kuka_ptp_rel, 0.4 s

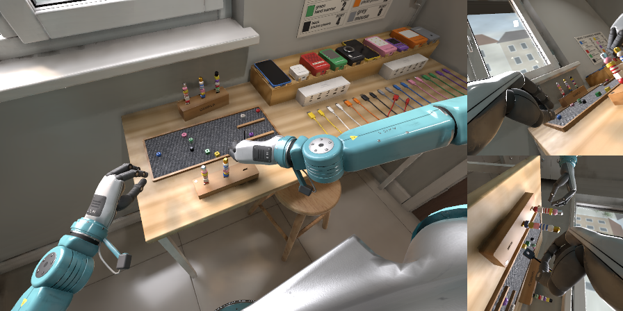R joints 65 74 -96 135 -24 -40 33, 473 -236 80, 77 -22 -59, 35 93 11, 0, tips 18 39 106, 20 50 107, 6 45 64. L joints 22 29 -43 101 -35 1 74, 519 22 55, 49 -64 -59, -54 30 -79, 2, tips 15 -38 124, 21 -55 125, 4 -56 125. Torso joints 230. Base. Camera 165 -36 525, 52 -29 -80, -49 -87 0

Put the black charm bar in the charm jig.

R: PTP_REL {A1 -7.34, A2 0.67, A3 -1.02, A4 1.32, A5 -17.17, A6 -6.17, A7 4.56}
L: GRIP(2.3)
